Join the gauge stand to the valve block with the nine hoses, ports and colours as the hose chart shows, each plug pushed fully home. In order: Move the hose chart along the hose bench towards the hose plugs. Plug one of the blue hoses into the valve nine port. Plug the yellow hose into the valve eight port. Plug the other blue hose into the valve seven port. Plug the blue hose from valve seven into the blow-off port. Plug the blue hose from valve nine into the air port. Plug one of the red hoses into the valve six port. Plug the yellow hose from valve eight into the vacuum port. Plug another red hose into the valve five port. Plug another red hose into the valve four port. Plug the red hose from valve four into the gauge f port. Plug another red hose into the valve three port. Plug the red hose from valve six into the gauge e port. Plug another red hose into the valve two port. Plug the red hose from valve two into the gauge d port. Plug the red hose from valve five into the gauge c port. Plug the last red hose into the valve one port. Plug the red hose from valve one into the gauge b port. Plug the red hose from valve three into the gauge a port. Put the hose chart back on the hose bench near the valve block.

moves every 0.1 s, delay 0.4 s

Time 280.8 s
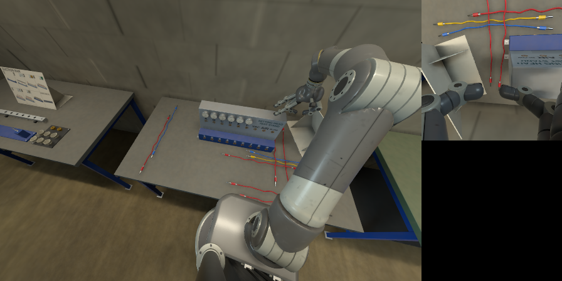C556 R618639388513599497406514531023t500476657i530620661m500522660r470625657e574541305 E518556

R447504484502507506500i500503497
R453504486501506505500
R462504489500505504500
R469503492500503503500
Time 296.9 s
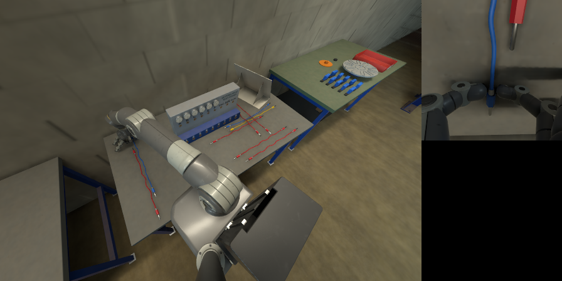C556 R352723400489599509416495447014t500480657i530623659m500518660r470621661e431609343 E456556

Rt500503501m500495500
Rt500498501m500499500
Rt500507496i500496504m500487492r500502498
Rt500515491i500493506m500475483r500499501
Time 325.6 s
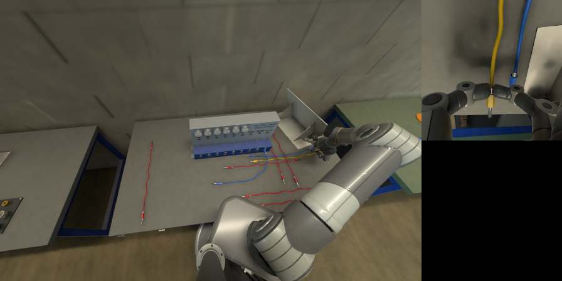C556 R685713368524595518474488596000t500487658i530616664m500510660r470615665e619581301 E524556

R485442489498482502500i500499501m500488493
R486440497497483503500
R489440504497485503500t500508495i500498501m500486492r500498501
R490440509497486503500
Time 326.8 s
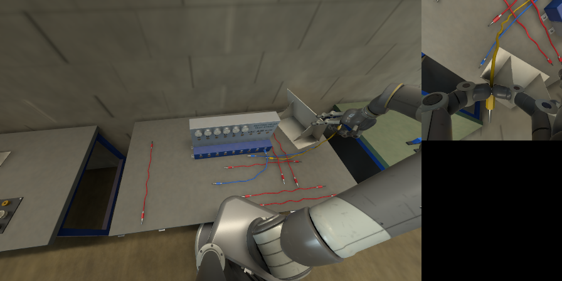C556 R667646366505598519423492563000t500487658i530611667m500510660r470610668e609548276 E524556

R462453519496494501500
R457457518497495501500t500514491m500478485r500497501
R452462515497497501500i500498501r500498501
R448466512497498501500m500477484r500498501
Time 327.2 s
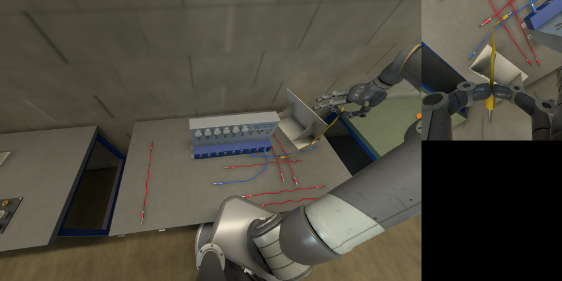C556 R657622375500599515416493553000t500487658i530609669m500510661r470609669e603546282 E524556

R445472510
R442476508498500501500t500515490i500498501m500475483r500498501e479489500
R441480506497500500500
R440484505t500516489i500497501m500474482r500498501
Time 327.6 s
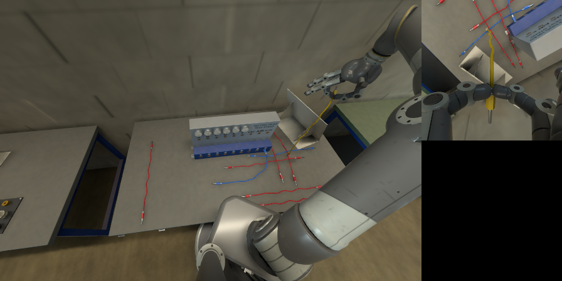C556 R637604382499599510412494548000t500488658i530607670m500510661r470606670e594542287 E524556

R438488504498500501500
R438490502t500517488i500498501m500473480r500498501
R439493502499501500500
R438495501499501500500t500518488i500498501m500472479r500497501
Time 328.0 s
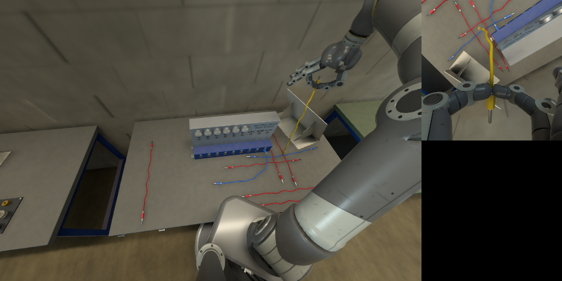C556 R611594385499600507412496547000t500487658i530605671m500510661r470604672e583536287 E524556

R437497500498500500500
R437498500t500519487i500498502m500470478r500498501
R438501500
R438503499499499501500t500520486i500498501m500469476r500498501
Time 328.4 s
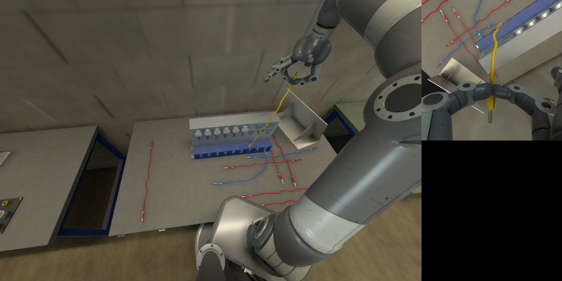C556 R584590386500600506413497548000t500487658i530602672m500510661r470603672e573532285 E524556

R438507497498498500500
R440511496499497500500t500521485i500498501m500468474r500498501
R443519493499495500500e490500504
R448527488499494500500t500522484i500498501m500466473r500498501e492500503
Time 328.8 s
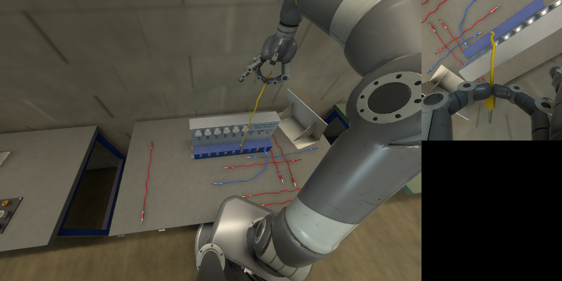C556 R556590386500600504413498548000t500488659i530601674m500510661r470600673e564530285 E524556

R460538483499492500500e494498497
R475547479500491500500t500523483i500497501m500465471r500497502e498496491
R494552475500491500500
R509553473500491500500
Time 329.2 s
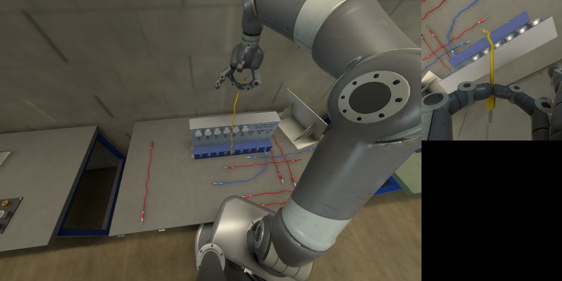C556 R530597384501600502410500543000t500488659i530599675m500510661r470598674e558530288 E524556

R519553474501491500500
R525551475501492499500
R529549475500493499500
R531548476500493500500
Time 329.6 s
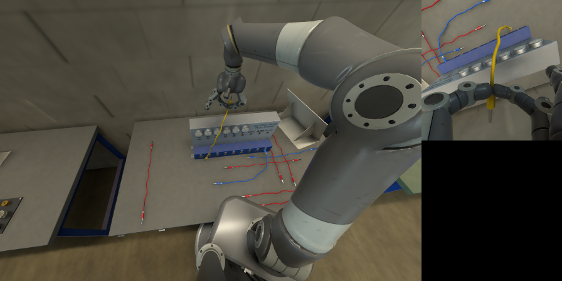C556 R522618374502600501405502531000t500488659i530596676m500510662r470596676e557528285 E524556

R533548478501493500500
R534547479501493499500
R534547480500494499500
R535547481500494499500
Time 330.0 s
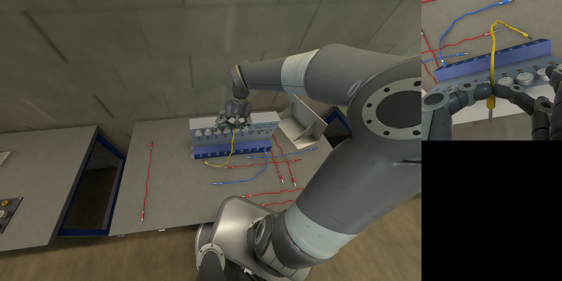C556 R533641363503600502402503519000t500488659i530596676m500510662r470595676e559526280 E524556

R536547483501494499500
R537547484501494499500
R537548486500494499500
R537549490500494499500
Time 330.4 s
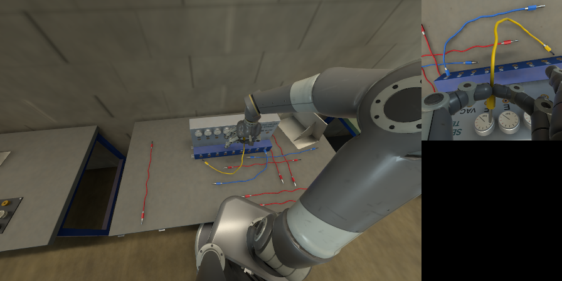C556 R548663354504600502401504509000t500488659i530596676m500510662r470595676e564527281 E524556

R537550495501495499500
R535549498501495499500
R530544504500496498500
R525539509500497498500
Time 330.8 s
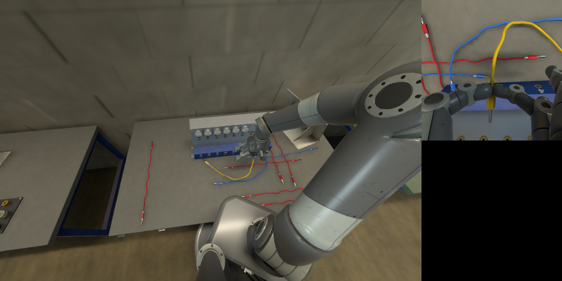C556 R564684347504600503400504500000t500488659i530596676m500510662r470595676e573533289 E524556

R518530512500498498500
R513521513500499499500
R508513511500499499500
R504507508
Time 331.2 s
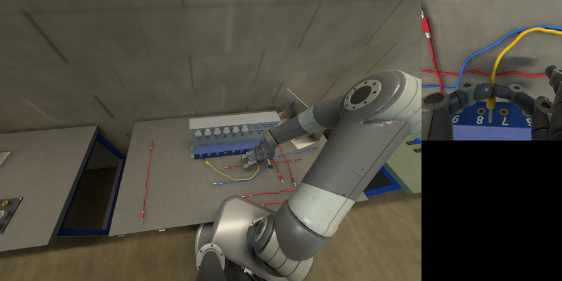C556 R578705347505600503400505493000t500488659i530596676m500510662r470595676e582545302 E524556

R501503505
hold
hold
hold
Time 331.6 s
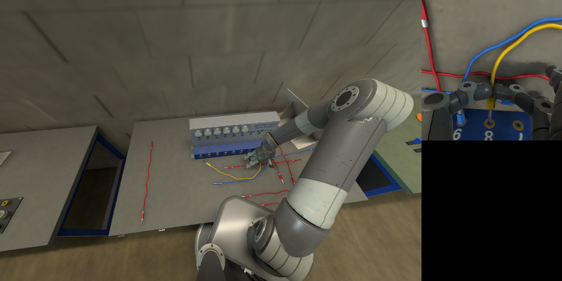C556 R583714352506600502401506491000t500488659i530596676m500510662r470595676e586555310 E524556

R500502500494501500500t500520485i500498501m500468475r500499500
R500504502489502501500t500517488m500472480
R499504506492501501500t500516489m500475482
R499501508t500514490m500477484
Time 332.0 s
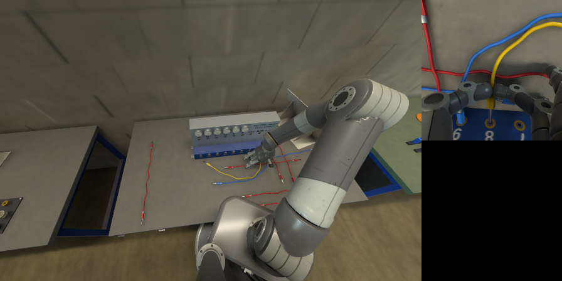C556 R583715353506600503401506491000t500488659i530596676m500510662r470595676e586556311 E524556

R498499508t500514491m500478485
R499500508t500513491m500479486
R499500506501499500500t500512492m500480487
R500498504503498500500
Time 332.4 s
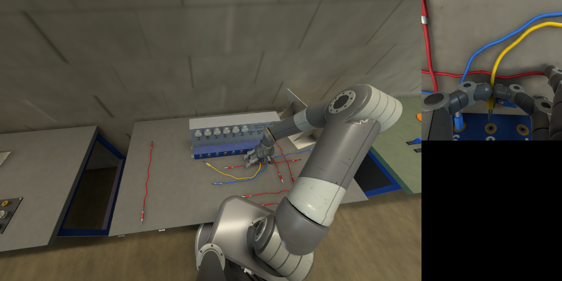C557 R582716354505600492400505492000t500488659i530594676m500510662r470594676e589560312 E524556

R500494502509494500500m500481488
R501492502514490500500
R500493502515489501500
R499495502515489501500t500512492
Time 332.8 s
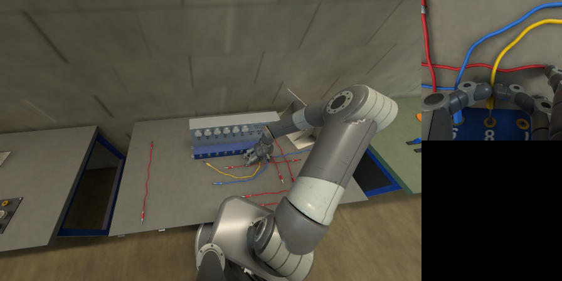C556 R582716357505600493401505491000t500488659i530594677m500510662r470594676e589561314 E524556

R499498503512491501500m500482488
R498498505509493501500
R498498509
R498499513
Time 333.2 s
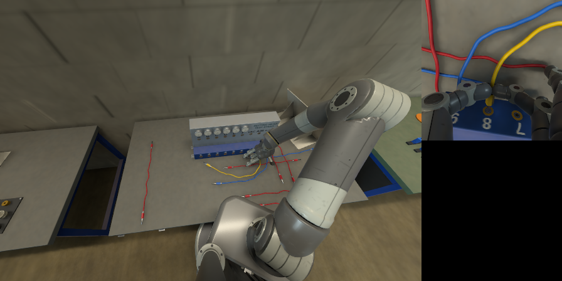C556 R582713359504599513403507478000t500487660i530594677m500510662r470594676e586555311 E524556

R498499517
R497499517501499500500
R497497520
R496497522
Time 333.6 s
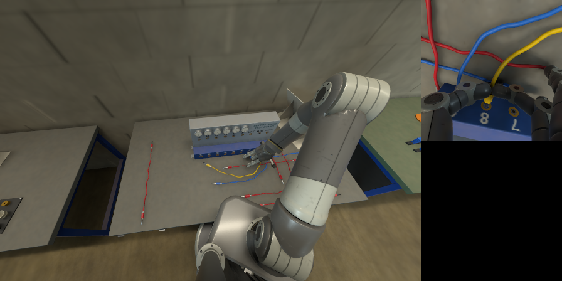C556 R582713360502597523404509472000t500487660i530594677m500510661r470594676e575552313 E524556

R497498518
hold
R498498509
R499499504
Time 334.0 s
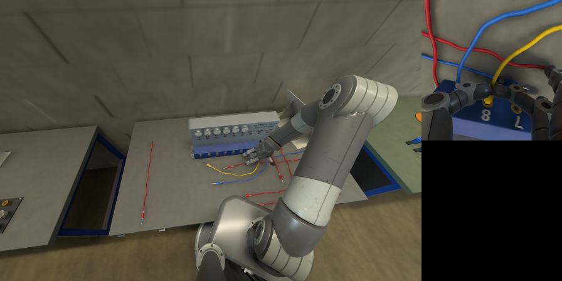C556 R582714364502597522404508472000t500487660i530594676m500510661r470594676e580554313 E524556

R499499503
hold
hold
Rt500511492i500502499m500483490r500503499
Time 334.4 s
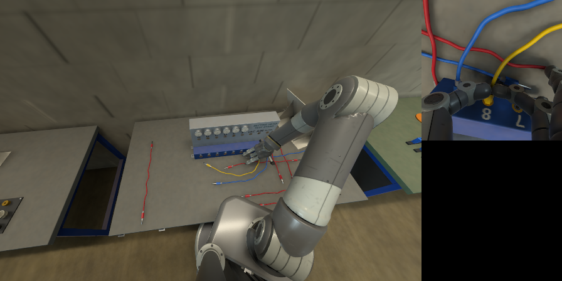C556 R582714364502597523404508472000t500487660i530595676m500510661r470594676e580555313 E524556

Rt500505495i500513493m500492494r500513493
Rt500497497i500521488m500502497r500517491
Rt500494498i500523486m500507499r500522486
Rt500494498i500519486m500508500r500519487
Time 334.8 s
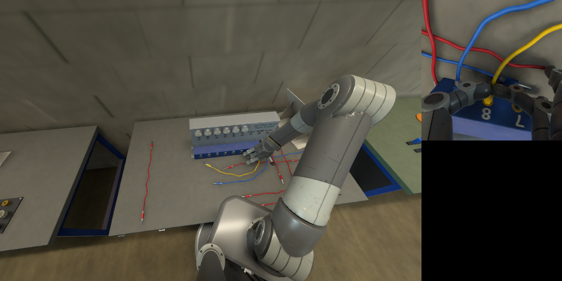C556 R582714364501597523404508472000t500487660i530594676m500510661r470594676e579554313 E524556

Rt500494499i500512491r500514490
Rm500502500r500508494
hold
R501499500t500500501
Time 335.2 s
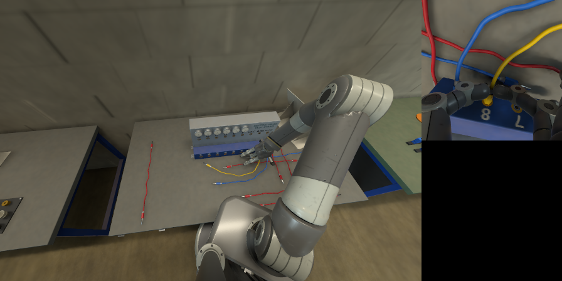C556 R582714364502597523404508472006t500484658i530616664m500513660r470614665e578554313 E524556

R501496499t500501501
R500493498
R500489497t500501500
R503487495500503501500e515492484
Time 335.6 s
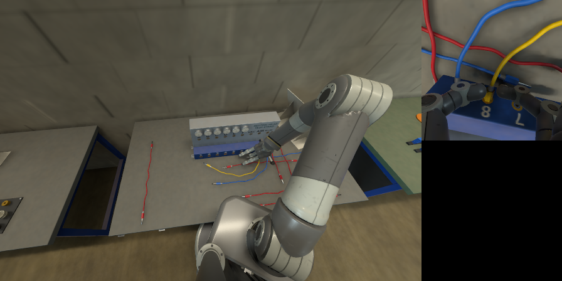C556 R582714364502597524405509471015t500479657i530625657m500517660r470624657e578554313 E524556

R508487491499508501500e514491483
R514485488499513501500t500495500m500505500e511489481
R518480487500517502500
R524478487500521503500t500496500m500504500
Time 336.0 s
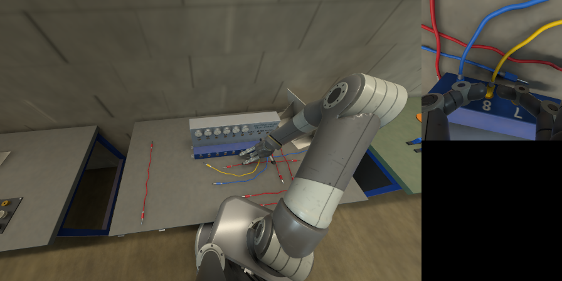C556 R582710364502597524404509472014t500480658i530625657m500517660r470625657e580552310 E524556

R531479488500526504500
R535483489500528504500
R537487490501529503500
R539492491501529502500
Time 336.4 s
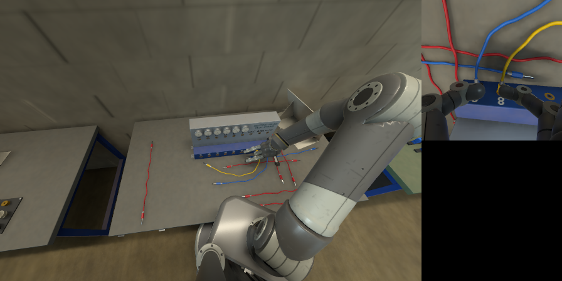C556 R589702358505597523400506494021t500477658i530624657m500521660r470625657e585546301 E524556

R541495495501529502500
R541498502501529502500
R541500508500528502500
R540503515500528502500
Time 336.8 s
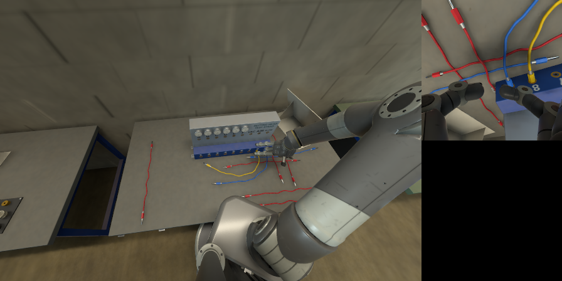C556 R604695354509597521407501537022t500476658i530624657m500522660r470625657e590542291 E524556

R539506521501528501500
R534511522501526500500
R527515521501524500500
R519516518501520500500
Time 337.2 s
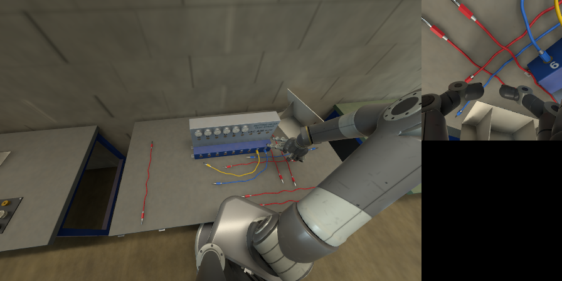C556 R623694355514598516432498573022t500476658i530624657m500522660r470625657e595544290 E524556

R512516515501515500500
R507514510501511499500
R504511506501508499500
R501507504501505499500
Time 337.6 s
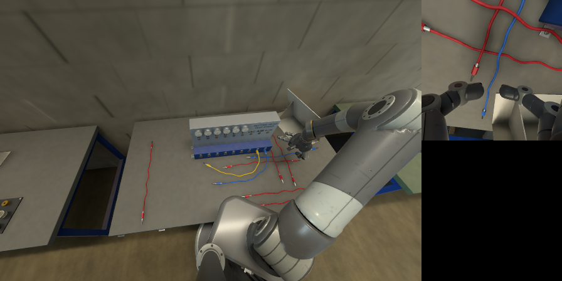C556 R637700364517598511466496594022t500476658i530624657m500522660r470625657e598553299 E524556

hold
R500500501500500500500
hold
hold
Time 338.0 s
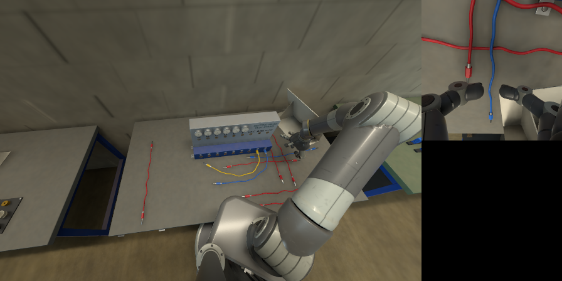C556 R640705368519598509482495598022t500476658i530624657m500522660r470625657e598560306 E524556

R501506501t500503499m500498499
R502512503t500506498i500498502m500493497r500497502
R503517504t500503499i500500499m500498499r500499500
R504520504t500506498i500498502m500493497r500496504
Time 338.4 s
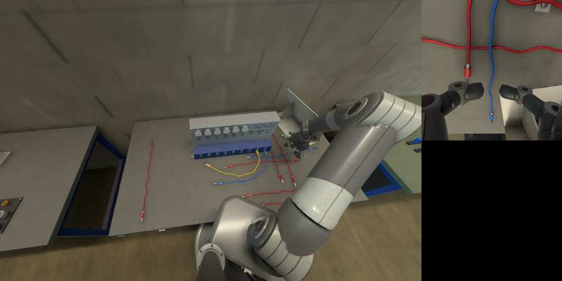C556 R640706368519598509483495598022t500476658i530624657m500522660r470625657e598561307 E524556

R504522503t500500501i500502498m500501502r500502498
R504521502t500501499i500502498m500496499r500499501
R504518502t500498501i500504497m500503502r500501499
R503514501i500504497r500505496
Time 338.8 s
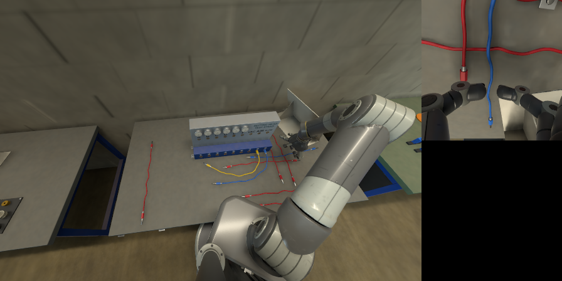C556 R641711370519598508483495598015t500480657i530622659m500518658r470622658e599565310 E524556

R502510501i500503497r500505496
R501507501m500501501r500504497
hold
R500502500i500503497
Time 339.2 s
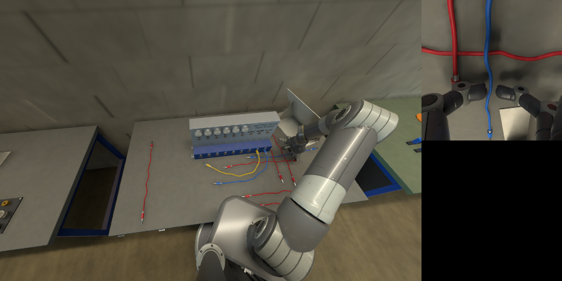C556 R643720371519598508483495598013t500480657i530623659m500517659r470620661e601572313 E524556

Rt500503501i500503497m500496500
Rt500504501m500495500
hold
Rt500503501m500495500
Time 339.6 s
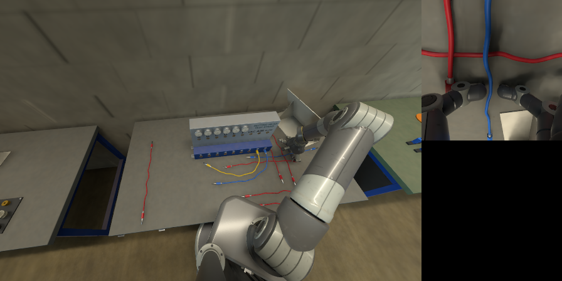C556 R643722371520598508483495598015t500480657i530622660m500519660r470624657e602575315 E524556

Rt500503501m500495500
hold
Rt500503501m500495500
Rt500503501
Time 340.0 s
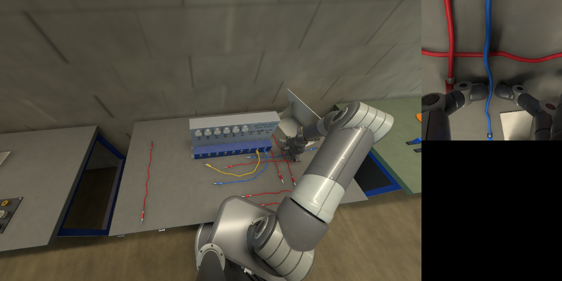C556 R644722371520598508483495598007t500484657i530621660m500514660r470625657e602575315 E524556

Rt500503501m500495500
Rt500504501m500495500
Rt500507496i500502499m500487492r500497503
Rt500515490i500498501m500475482r500493506
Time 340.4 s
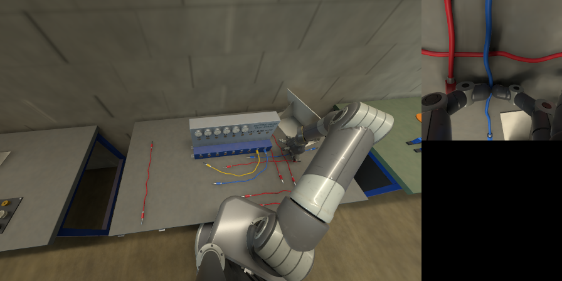C556 R644722371520598509483495598000t500486657i530621660m500509660r470625657e602575314 E524556

Rt500522484i500494505m500466471
R499500500t500521485i500492506r500492506
R499497500i500492506m500466472r500492506
R500492500t500522484i500492506r500492506
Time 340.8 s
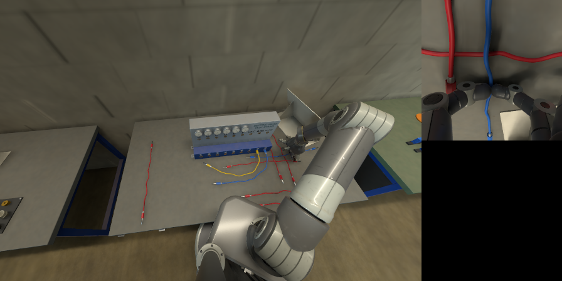C556 R644722371520598509482495598000t500487658i530622660m500509661r470624658e602574314 E524556

R500488499i500492505r500492505
R500486500t500521485i500492505m500467473r500492505
R500486500t500518487i500492505m500471478r500492505
R500489500t500515490i500492505m500475483r500492505
